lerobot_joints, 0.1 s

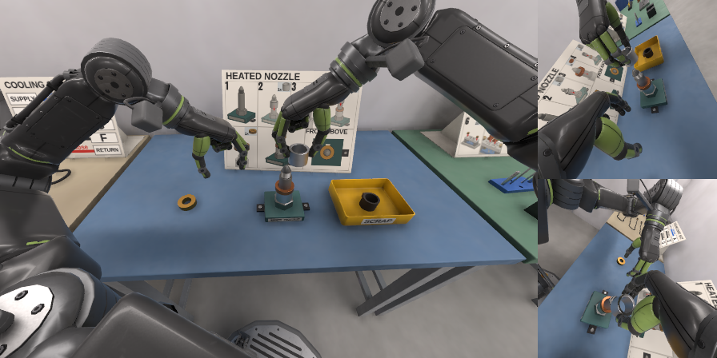R joints 105 10 -71 78 120 -82 -30, 404 90 1049, -1 -1 -100, -25 97 0, 33, tips 15 22 124, 24 70 125, 6 70 125, -10 43 56, -22 42 51. L joints 85 76 -48 129 104 -83 15, 349 242 998, 0 0 -100, -76 65 0, 63, tips 15 -8 124, 24 -86 126, 7 -86 126, -10 -40 66, -21 -39 59. Torso joints 280. Base. Head 22 43. Camera 99 33 1254, 68 27 -68, 37 -93 0
{"right_j1.pos": 104.6, "right_j2.pos": 10.2, "right_j3.pos": -71.1, "right_j4.pos": 77.7, "right_j5.pos": 119.7, "right_j6.pos": -81.9, "right_j7.pos": -29.5, "right_grip.pos": 34, "right_thumb_x.pos": 15.3, "right_thumb_y.pos": 22.3, "right_thumb_z.pos": 124.1, "right_index_x.pos": 23.5, "right_index_y.pos": 70.4, "right_index_z.pos": 125.4, "right_middle_x.pos": 6.2, "right_middle_y.pos": 69.6, "right_middle_z.pos": 125.0, "right_ring_x.pos": -10.3, "right_ring_y.pos": 42.6, "right_ring_z.pos": 56.1, "right_little_x.pos": -21.9, "right_little_y.pos": 41.6, "right_little_z.pos": 51.0, "left_j1.pos": 85.0, "left_j2.pos": 76.4, "left_j3.pos": -47.8, "left_j4.pos": 128.5, "left_j5.pos": 103.9, "left_j6.pos": -83.5, "left_j7.pos": 15.3, "left_grip.pos": 66, "left_thumb_x.pos": 14.9, "left_thumb_y.pos": -7.6, "left_thumb_z.pos": 124.3, "left_index_x.pos": 23.9, "left_index_y.pos": -85.7, "left_index_z.pos": 125.5, "left_middle_x.pos": 6.7, "left_middle_y.pos": -86.0, "left_middle_z.pos": 125.6, "left_ring_x.pos": -9.8, "left_ring_y.pos": -40.1, "left_ring_z.pos": 65.8, "left_little_x.pos": -21.2, "left_little_y.pos": -38.5, "left_little_z.pos": 59.3, "t1.pos": 280.4, "forward.pos": 0.0, "left.pos": 0.0, "turn_left.pos": 0.0, "pan.pos": 21.9, "tilt.pos": 43.1}

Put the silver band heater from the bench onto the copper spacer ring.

{"right_j1.pos": 105.3, "right_j2.pos": 7.4, "right_j3.pos": -71.4, "right_j4.pos": 77.6, "right_j5.pos": 118.3, "right_j6.pos": -79.9, "right_j7.pos": -26.6, "right_grip.pos": 18, "right_thumb_x.pos": 17.2, "right_thumb_y.pos": 44.3, "right_thumb_z.pos": 118.1, "right_index_x.pos": 21.9, "right_index_y.pos": 58.1, "right_index_z.pos": 122.5, "right_middle_x.pos": 6.4, "right_middle_y.pos": 59.5, "right_middle_z.pos": 121.2, "right_ring_x.pos": -10.7, "right_ring_y.pos": 43.0, "right_ring_z.pos": 56.0, "right_little_x.pos": -21.6, "right_little_y.pos": 41.8, "right_little_z.pos": 51.1, "left_j1.pos": 80.3, "left_j2.pos": 88.4, "left_j3.pos": -48.4, "left_j4.pos": 133.0, "left_j5.pos": 102.1, "left_j6.pos": -77.3, "left_j7.pos": 16.5, "left_grip.pos": 66, "left_thumb_x.pos": 15.0, "left_thumb_y.pos": -7.9, "left_thumb_z.pos": 124.3, "left_index_x.pos": 23.8, "left_index_y.pos": -86.5, "left_index_z.pos": 125.4, "left_middle_x.pos": 6.7, "left_middle_y.pos": -86.0, "left_middle_z.pos": 125.6, "left_ring_x.pos": -9.9, "left_ring_y.pos": -40.2, "left_ring_z.pos": 65.2, "left_little_x.pos": -21.0, "left_little_y.pos": -38.9, "left_little_z.pos": 58.5, "t1.pos": 280.6, "forward.pos": 0.0, "left.pos": 0.2, "turn_left.pos": 0.0, "pan.pos": 21.8, "tilt.pos": 43.1}
